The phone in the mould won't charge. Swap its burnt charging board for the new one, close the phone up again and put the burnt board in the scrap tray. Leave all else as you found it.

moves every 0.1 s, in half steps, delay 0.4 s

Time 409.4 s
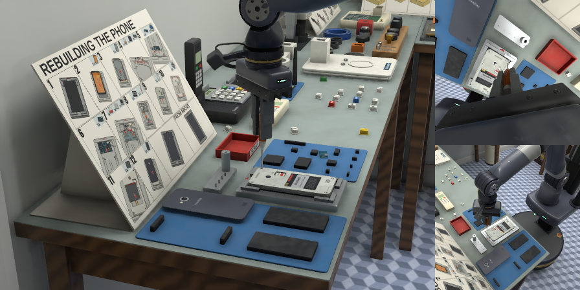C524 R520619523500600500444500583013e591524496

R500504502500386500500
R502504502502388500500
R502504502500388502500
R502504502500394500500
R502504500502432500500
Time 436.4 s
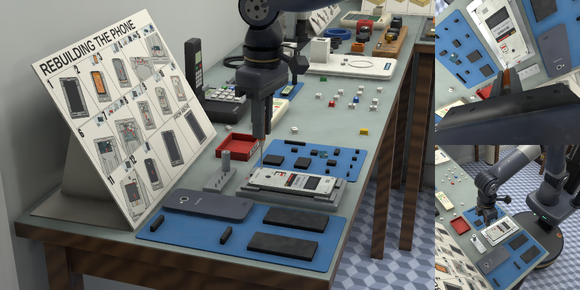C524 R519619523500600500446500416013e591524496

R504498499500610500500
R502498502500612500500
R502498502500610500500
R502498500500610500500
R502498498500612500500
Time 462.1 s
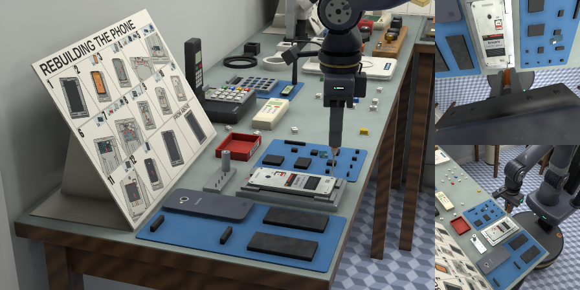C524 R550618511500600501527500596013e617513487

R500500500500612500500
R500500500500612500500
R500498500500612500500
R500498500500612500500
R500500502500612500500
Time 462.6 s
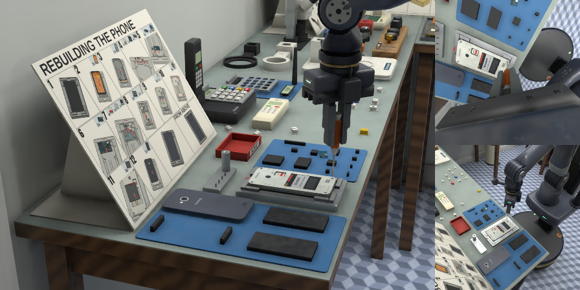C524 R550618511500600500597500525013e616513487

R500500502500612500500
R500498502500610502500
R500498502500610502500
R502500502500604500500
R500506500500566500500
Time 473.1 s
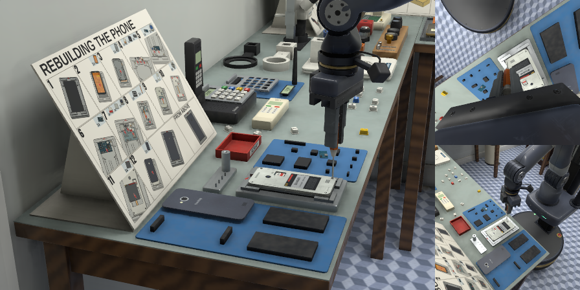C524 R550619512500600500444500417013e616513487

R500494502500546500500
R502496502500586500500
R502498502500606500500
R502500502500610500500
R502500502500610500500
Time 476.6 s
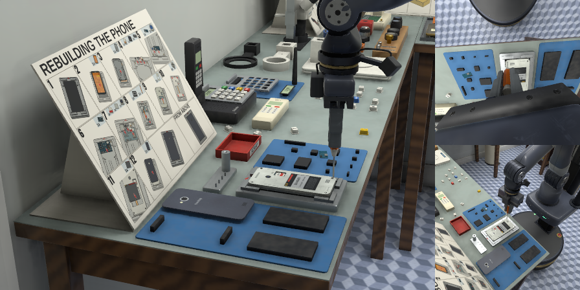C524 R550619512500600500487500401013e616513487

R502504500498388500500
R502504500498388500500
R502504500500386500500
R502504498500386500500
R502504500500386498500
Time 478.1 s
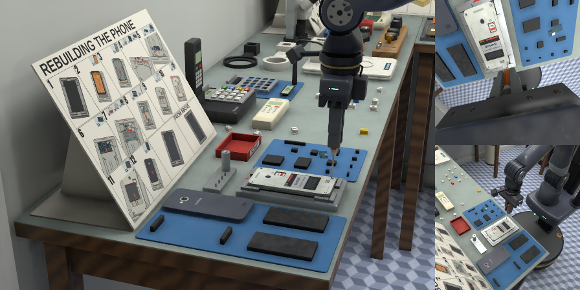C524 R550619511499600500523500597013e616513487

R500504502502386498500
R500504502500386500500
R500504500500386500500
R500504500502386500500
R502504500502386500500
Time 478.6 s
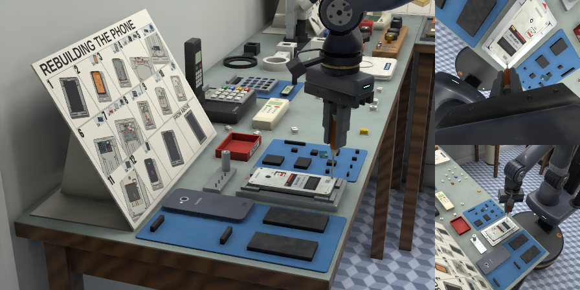C524 R550619512499600500428500570013e616513487

R502504500500386500500
R502504500500386500500
R502504500500394500500
R502504500500434500500
R502504500500474500500
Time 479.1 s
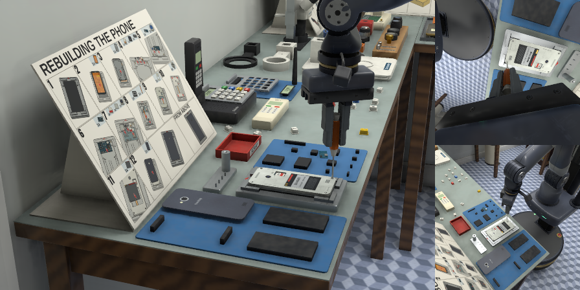C524 R550619512500600500404500472013e616513487

hold
hold
R500498502
R498494502500508498500
R500494500500546500500
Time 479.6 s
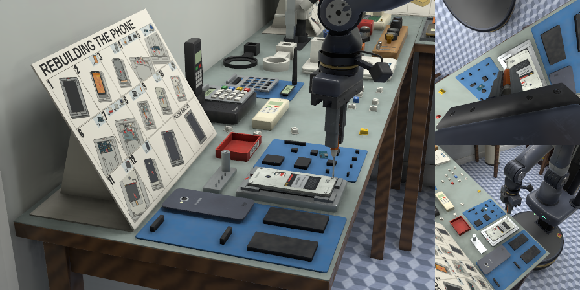C524 R550619512499600500445499416013e616513487

R502496500500586500500
R502498502500608500500
R502498502500612500500
R504500501500610500500
R504500499500610500500
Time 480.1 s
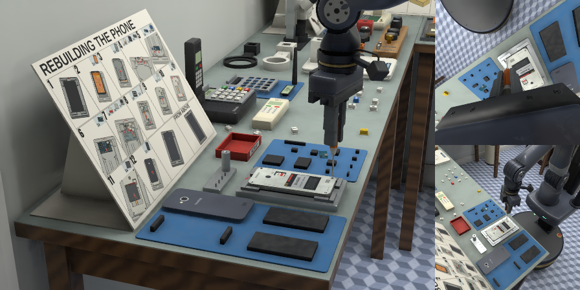C524 R550618512500600500434500425013e616513487

R502500500500610500500
R502498500500610500500
R502498502498612500500
R502498500498612500500
R502500500500612500500
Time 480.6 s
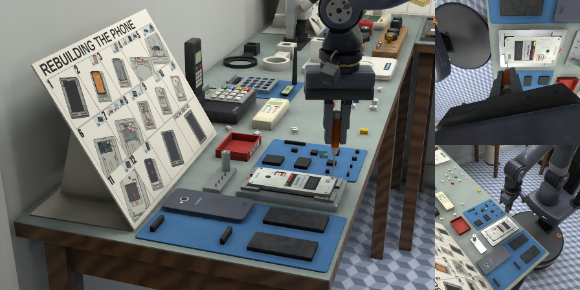C524 R550618512500600500402500518013e617513487

R502500500500610500500
R500500500500612500500
R500500500500604500500
R502504500500564500500
R502508500498516500500
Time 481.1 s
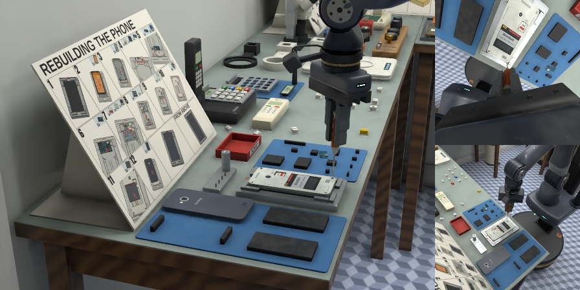C524 R551618512500600500466500594013e617513487

R500508500500458500500
R500504502500412500500
R500504502500392500500
R500504502500388500500
R500504502500388500500
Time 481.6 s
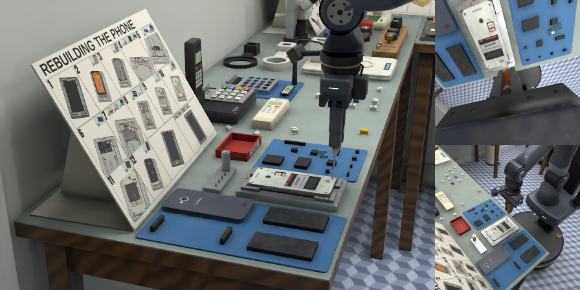C524 R551619512500600500533500594013e616513487

R500504500500388500500
R500504500500386500500
R500504500500386500500
R500504500500388500500
R500504500500386500500
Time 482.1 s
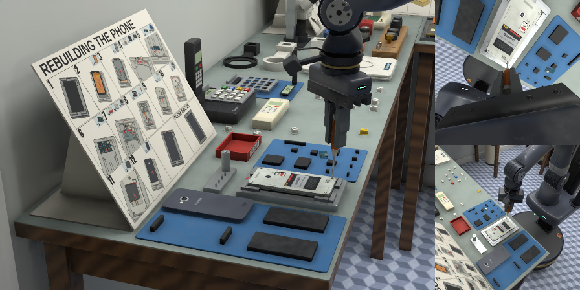C524 R551619512500600500444500583013e616513487

R500504500500388500500
R500504498500386498500
R500504498500386498500
R502504498500394500500
R502498500500432500500
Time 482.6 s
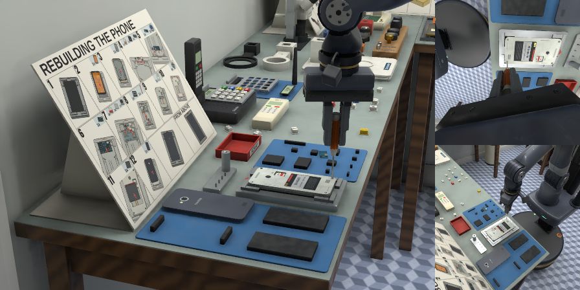C524 R550619512499600500400499493013e616513487

R502494502500482500500
R500492502500540500500
R502494500500576500500
R502496500500558500500
hold
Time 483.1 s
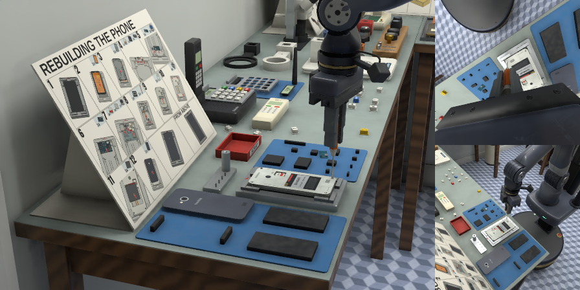C524 R550618512500600500444500417013e616513487

hold
hold
R502500500500546500500
R502500498500590500500
R501498496500606500500
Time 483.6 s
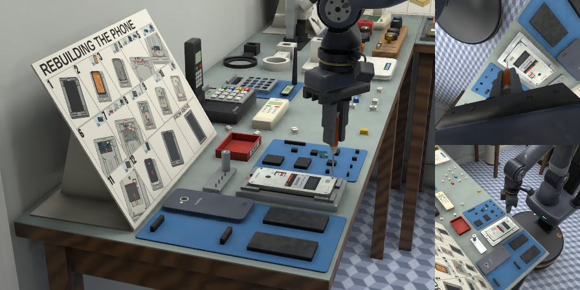C524 R550617512500600500417500444013e617513487

R501498494498608500500
R498498492498608500500
R498498488500608500500
R497498486500610500500
R497498484500610500500
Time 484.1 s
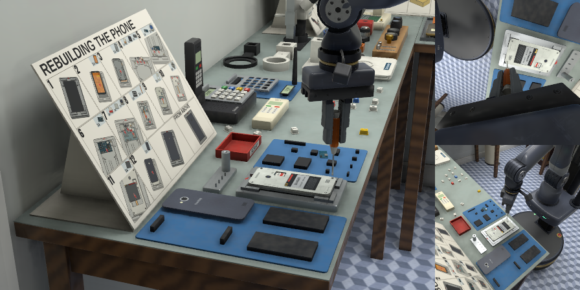C524 R550617511500600500400500493013e617513487

R497498484498608500500
R497498482498608500500
R495498483500610500500
R495498483500610500500
R495500483498608500500
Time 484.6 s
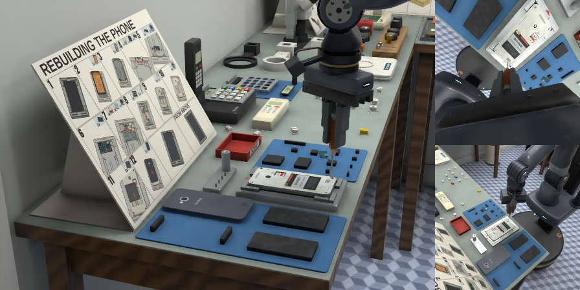C524 R549617508500600500442499582013e617513486

R495500483498608500500
R493500483500608500500
R495500485500608500500
R495500487498608500500
R495500487498608500500
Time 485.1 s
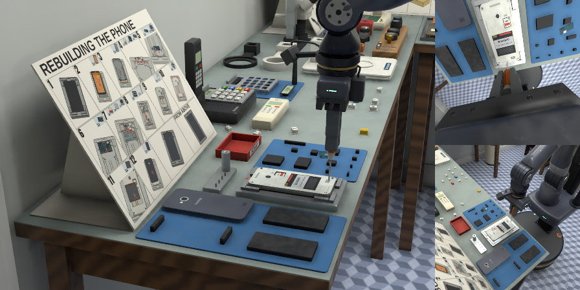C524 R547617503500600500540500592013e617513485

R494500489500608500500
R495500493500608500500
R497502496500608500500
R500502498500608500500
R500502500500608500500
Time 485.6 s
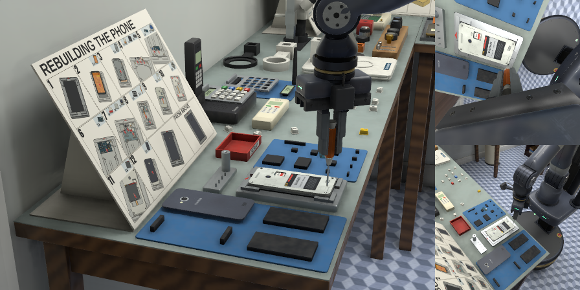C524 R546617499500600500599500515013e615513484

R500502500500608500500
R500502502500608500500
R500502502500600500500
R500500502500562500500
R500500500500522500500
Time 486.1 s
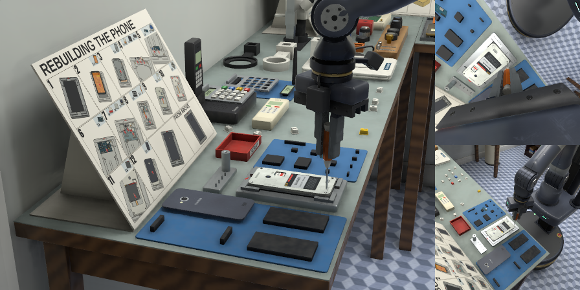C524 R545617498500600500564500423013e614513484

hold
hold
R500504502
R500510502500492500500
R502510500500454500500
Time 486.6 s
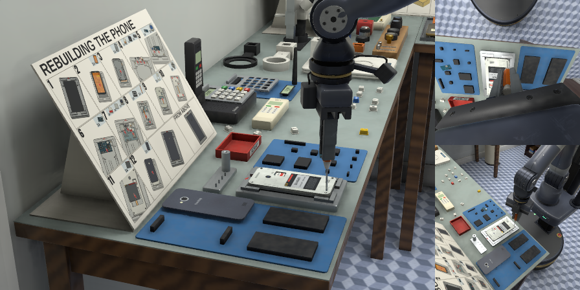C524 R544618498500600500501500400013e614513484

R502506500500412502500
R502506500500394502500
R502506500500390500500
R502504500500388500500
R504504501500386500500
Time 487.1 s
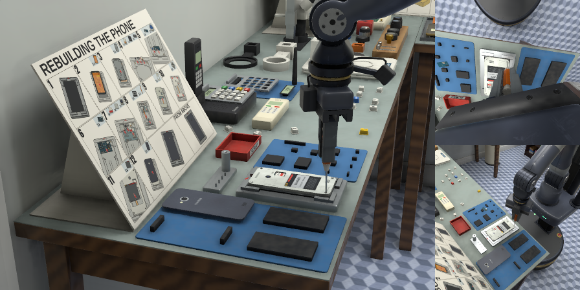C524 R544619498500600500515500401013e613514484

R504504501500386500500
R504504501502386500500
R502506502502388500500
R502506502500388500500
R502506502500388500500
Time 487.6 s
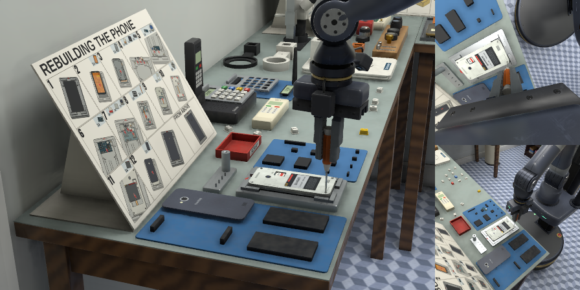C524 R545619497500600500592500461013e614514484

R502506502500388500500
R502504502500386500500
R503504504500388500500
R503504504500388500500
R502504502500386500500
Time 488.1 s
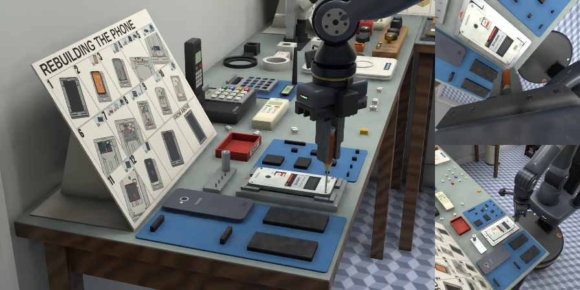C524 R545619498500600500580500560013e614513484

R500504502502386500500
R500504502502388500500
R500504502500388500500
R501506504500386500500
R500506502500388500500
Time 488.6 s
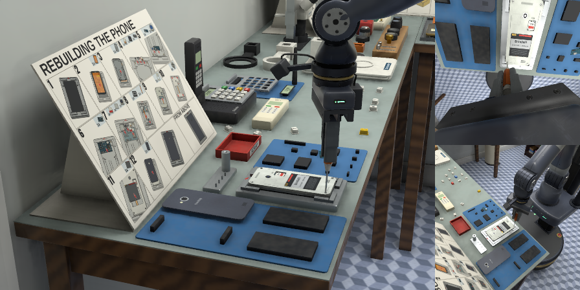C524 R545619498500600500488500599013e614513484

R500506502500388500500
R500506500500388500500
R500506500500388500500
R500504500500386500500
R500504500500386500500
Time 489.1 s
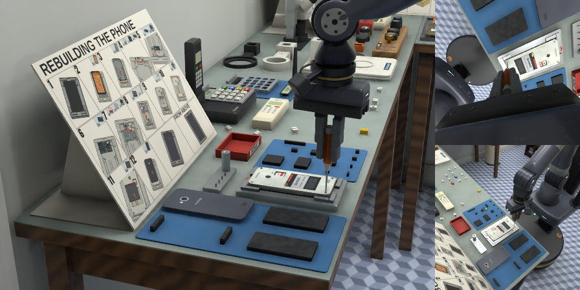C524 R545619499500600500408500539013e614513484

R500506500500388502500
R500506500500396502500
R500504500500434500500
hold
hold
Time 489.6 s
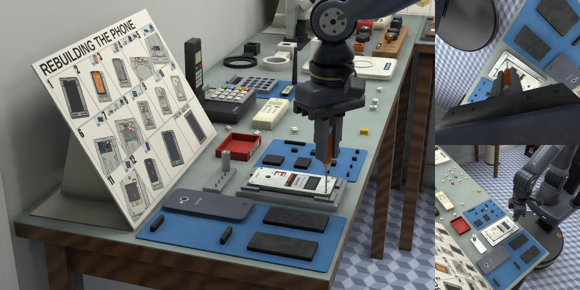C524 R544619499500600500420500439013e613514484

hold
R500500500
R500494500500506500500
R502494502500546500500
R502496502500588500500
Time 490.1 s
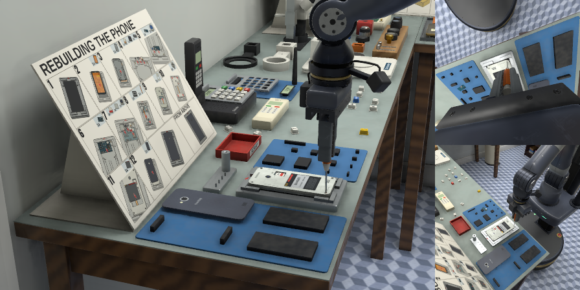C524 R544619498500600499459500409013e613514484

R502498502500606500500
R502500502500610500500
R502500502500610500500
R504498499500612500500
R504498499500610500500
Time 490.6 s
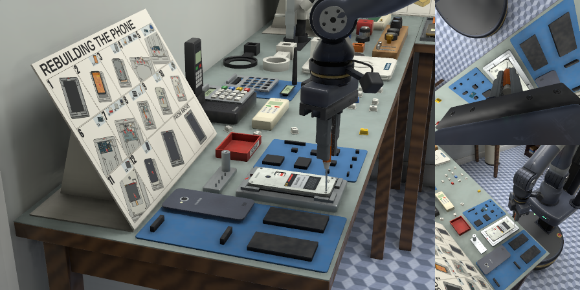C524 R544618498500600499431500428013e614514484

R504500499500612500500
R502500502500612500500
R502500500500612500500
R502500500500612500500
R502500500498610500500
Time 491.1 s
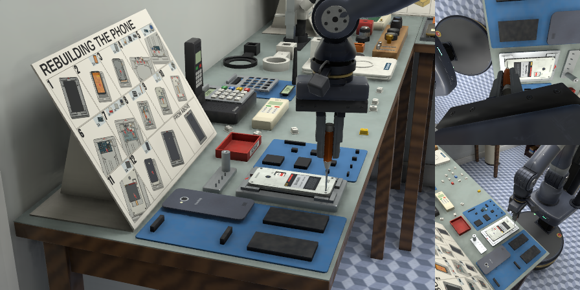C524 R545618498499600500403499523013e615513484

R502500500498610500500
R502498500500612500500
R500498500500612500500
R500500500498610500500
R500500500498612500500
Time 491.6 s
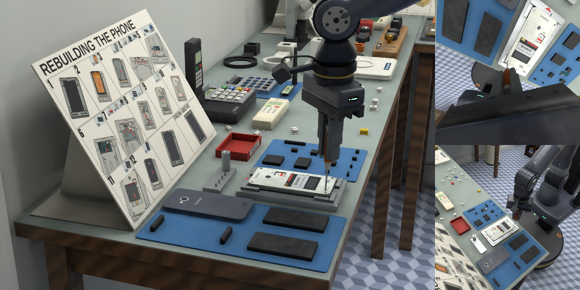C524 R545618498500600500471500596013e615513484

R500498498500610500500
R500498498500610500500
R500500500500612500500
R500500500500612500500
R500500500500612500500
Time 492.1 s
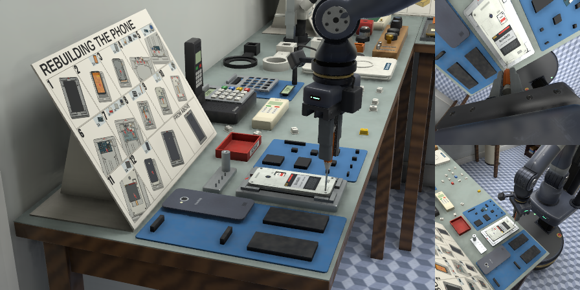C524 R545618498500600500569500573013e615513484

R500500500500610500500
R498498502500610500500
R498498502500612500500
R500498502500612502500
R500498502500612502500
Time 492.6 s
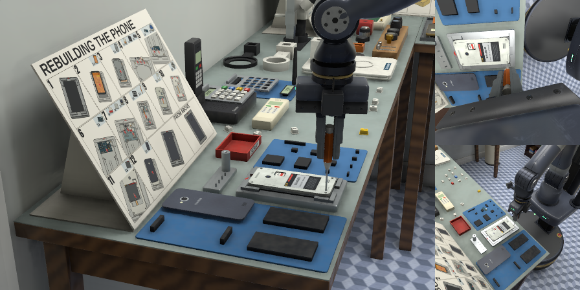C524 R545618498500600500597500477013e614513484

R502500502500602500500
R502506502500564500500
R502510500500516500500
R502506500500458500500
R502504498500412500500
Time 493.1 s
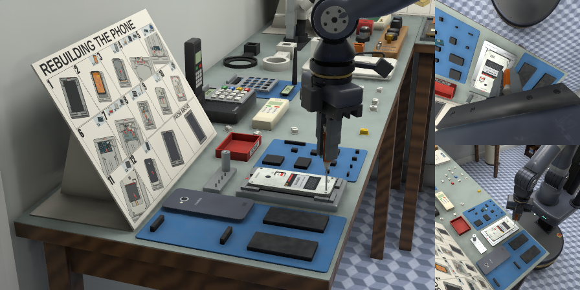C524 R544618498500600500529500404013e614513484

R502504498500390500500
R502504500500388500500
R502504500498388498500
R502504500500388498500
R504504499500388500500
